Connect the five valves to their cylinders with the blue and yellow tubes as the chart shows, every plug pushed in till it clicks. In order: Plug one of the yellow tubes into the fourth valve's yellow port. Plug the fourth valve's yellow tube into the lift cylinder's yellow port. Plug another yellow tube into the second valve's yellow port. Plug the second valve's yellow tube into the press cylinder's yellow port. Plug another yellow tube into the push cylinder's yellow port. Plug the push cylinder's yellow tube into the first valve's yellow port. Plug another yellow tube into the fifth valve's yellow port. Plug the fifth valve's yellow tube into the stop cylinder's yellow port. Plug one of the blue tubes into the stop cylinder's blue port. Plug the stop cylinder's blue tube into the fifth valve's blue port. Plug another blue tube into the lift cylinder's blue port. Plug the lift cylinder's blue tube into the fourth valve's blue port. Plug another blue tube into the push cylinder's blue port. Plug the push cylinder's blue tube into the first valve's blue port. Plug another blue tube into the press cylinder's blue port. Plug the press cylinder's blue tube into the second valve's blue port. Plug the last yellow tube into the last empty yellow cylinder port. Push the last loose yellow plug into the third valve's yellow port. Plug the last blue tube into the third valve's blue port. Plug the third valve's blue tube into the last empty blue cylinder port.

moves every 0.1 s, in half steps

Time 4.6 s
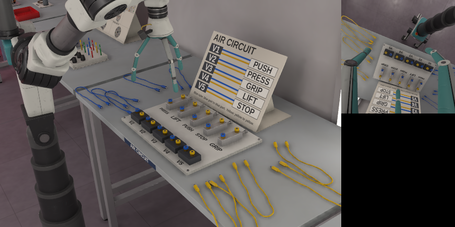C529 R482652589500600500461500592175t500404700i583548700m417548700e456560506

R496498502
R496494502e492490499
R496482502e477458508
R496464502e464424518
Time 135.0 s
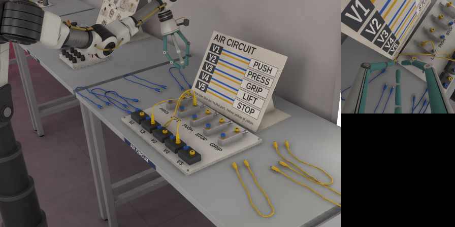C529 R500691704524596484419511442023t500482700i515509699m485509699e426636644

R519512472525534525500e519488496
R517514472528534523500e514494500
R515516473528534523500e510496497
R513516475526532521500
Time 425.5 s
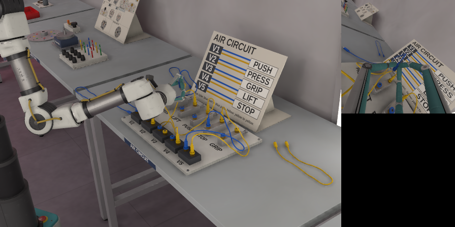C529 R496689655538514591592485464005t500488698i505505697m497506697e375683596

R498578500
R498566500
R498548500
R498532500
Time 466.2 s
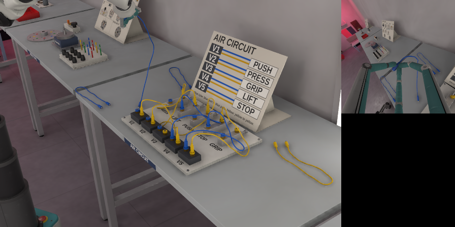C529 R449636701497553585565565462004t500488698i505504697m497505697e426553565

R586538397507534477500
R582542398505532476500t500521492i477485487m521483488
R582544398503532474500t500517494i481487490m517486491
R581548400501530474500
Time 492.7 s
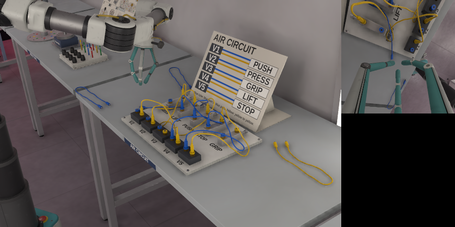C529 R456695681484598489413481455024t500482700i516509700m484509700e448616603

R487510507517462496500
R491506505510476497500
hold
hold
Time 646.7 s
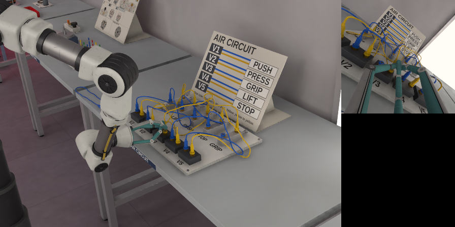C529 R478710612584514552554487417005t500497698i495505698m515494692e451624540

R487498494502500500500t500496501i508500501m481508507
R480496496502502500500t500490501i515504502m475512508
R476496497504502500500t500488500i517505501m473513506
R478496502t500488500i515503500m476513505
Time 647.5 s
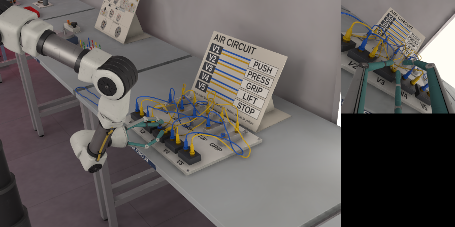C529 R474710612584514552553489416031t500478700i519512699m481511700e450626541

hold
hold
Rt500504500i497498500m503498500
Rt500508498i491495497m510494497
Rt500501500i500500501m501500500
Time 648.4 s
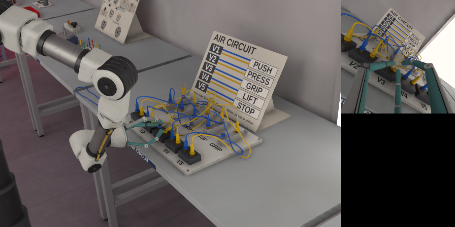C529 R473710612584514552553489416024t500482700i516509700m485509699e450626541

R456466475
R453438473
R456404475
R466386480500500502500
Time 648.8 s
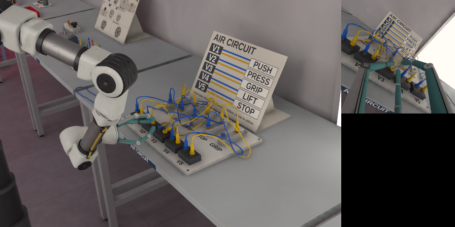C529 R466702608584514552553489416024t500482699i516509700m485509699e450622538

R477390485499494508500
R489412493496486514500
R502442498494478521500
R510468503489472527500
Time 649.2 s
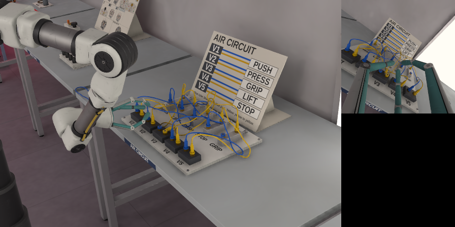C529 R464687607580521556559492420024t500482699i516509700m485509699e452604532

R515482506485470530500
R517488508482468532500
R519488508478470534500
R521488508476470534500
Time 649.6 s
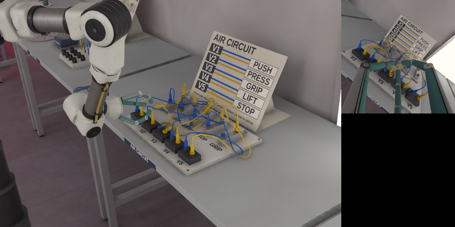C529 R466686609564539566572496431024t500482699i516509700m485509699e450581528

R523488511474472533500e460370481
R523490513472472533500e459388487
R525492515468474533500
R524492517466476532500
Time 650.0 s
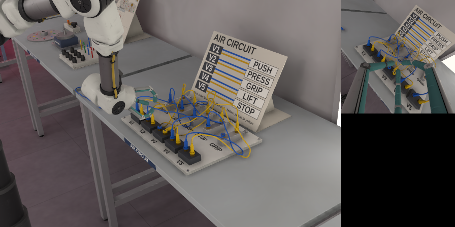C529 R469686611545559567582502443024t500482699i516509700m485509699e444561526

R524492519462480532500
R528494519463484528500e475486471
R526494517463488524500e477526449
R523496515468492521500e489544455
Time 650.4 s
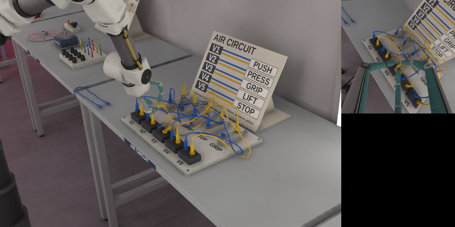C529 R473687613527578557587505451024t500482699i516509700m485509699e440555524

R514498518470494521500e506544483
R513500526467498523500e523534511
R519500532463502524500e537538530
R523502531459508524500
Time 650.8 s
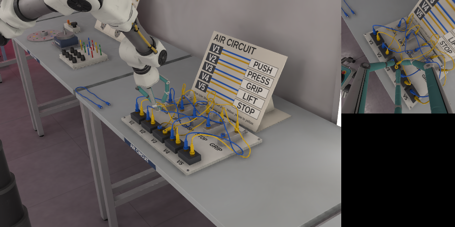C529 R476688615516589542587507452024t500482699i516509700m485509699e442560524

R523504529459514524500
R521506525459520524500
R520508522461524522500
R520508520463530522500
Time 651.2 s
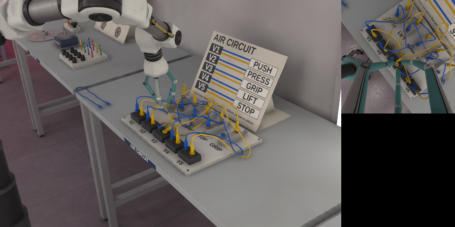C529 R480689618506598520582507443024t500482699i516509700m485509699e450571532

R518510518468532521500
R517510514470536519500
R513512511474536515500
R509510509478532514500
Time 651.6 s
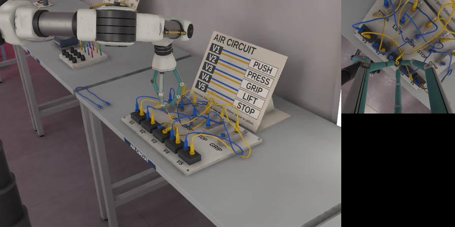C529 R483692620497600503568505427024t500482699i516509700m485509699e456591537

R507508507483530512500
R506506505485524510500
R504504504487520507500
R500504504491516505500
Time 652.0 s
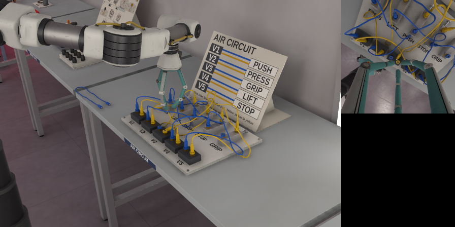C529 R484693620490599495556502417024t500482699i516509700m485509699e457605543

R498502502494512503500
R498500500
hold
hold
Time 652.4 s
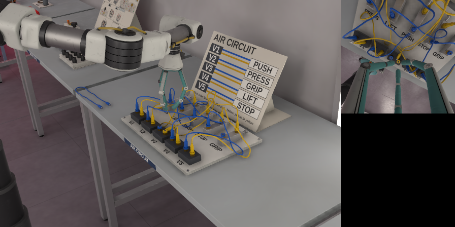C529 R484694620488599493552500415024t500482699i516509700m485509699e457608545

R498498500i499500500
R502506502502508498500t500503499i495498499m504498499
R508516503503516494500t500508498i490495497m509495497
R511526505503526492500t500501500i501500500m500500501
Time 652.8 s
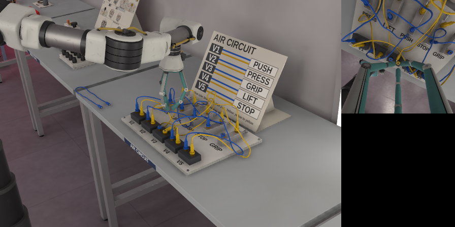C529 R485696621489599494547500412011t500487698i509506698m491506697e457608545

R513530506505534489500t500497501i504502501
R513534508506540487500m495503502
R515536508506544485500
R515542508504546486500
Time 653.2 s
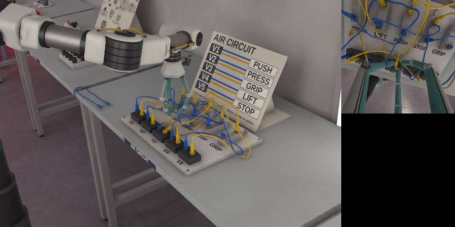C529 R488702623495600499527500404022t500483699i515508699m486509700e456609544

R515546508504542486500
R515550508501530490500
R515552508
R509550507
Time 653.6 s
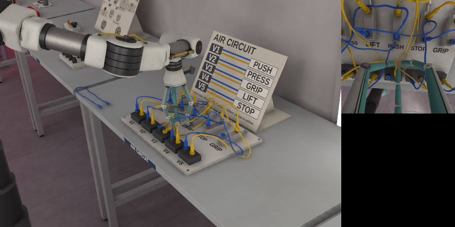C529 R491711624500600499511499401022t500483699i515508699m485509700e456613545

R508542505
R502530504
R500520500
R498512500
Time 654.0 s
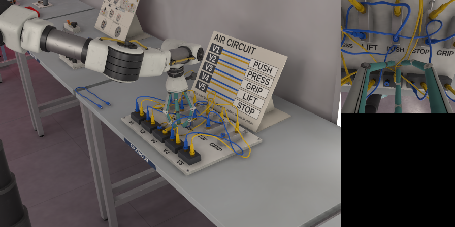C529 R493716625500600500510500401022t500483699i515508699m485509700e455617547

hold
hold
Rt500502500i498499500m503498500
R496496500t500505500i496498500m505497500
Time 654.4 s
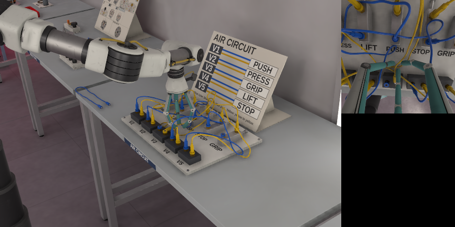C529 R493717624500600500511500401019t500484699i514508699m487508700e455618547

Ri496498500
Rt500505500i496498500m505497500
Rt500505500i496498500m505497500
Rt500505500i496498500m505497500
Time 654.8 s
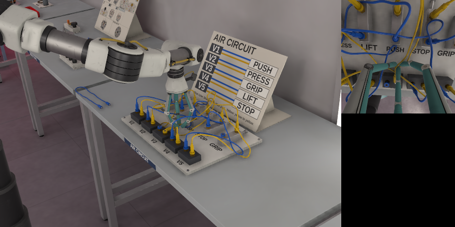C529 R493717625500600500511500401007t500490700i509506700m493504700e455618547

Rt500505500i496497500m505497500
Rt500506500i496497500m506496499
Rt500506500i495497500m506496499
Rt500504499i494496499m507495499
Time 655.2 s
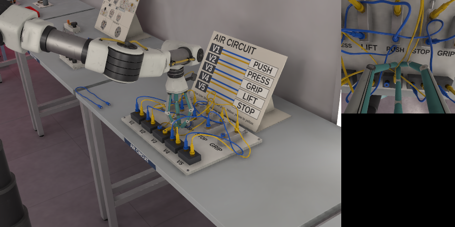C529 R493717625500600500511500401003t500492701i507505701m494504701e455618547

Rt500502499i493496499m503497499
Ri493495499m503497498
Ri493496499
Rt500508497i493496496m510494496
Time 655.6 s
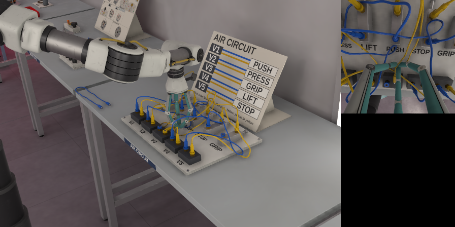C529 R493717625500600500511500401001t500491701i504503702m495504701e455618547

Rt500512495i488493493m515491493
Rt500516494i484490491m519488491
hold
hold
Rt500513495
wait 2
R498484500
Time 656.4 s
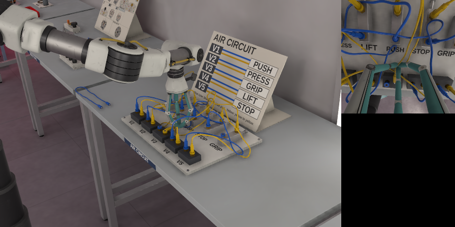C529 R493717625500600500511500401000t500494700i504503700m497503700e455618547

R498468500
R498450500
R498436502
R498426502
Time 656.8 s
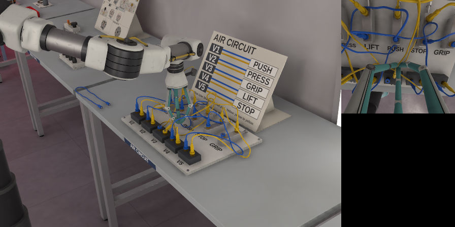C529 R493711625500600500511500401000t500494700i504503700m497503700e456615546

R500418500
R500414496
R503412492
R506418487
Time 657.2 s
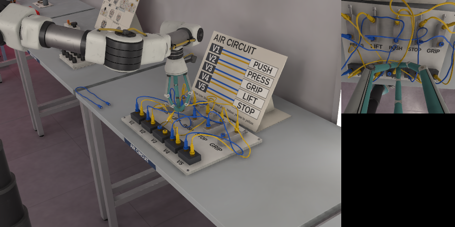C529 R493697624501600500511500401000t500494700i504503700m497503700e457608544

R506424485
R506432485
R506440487
R504450486
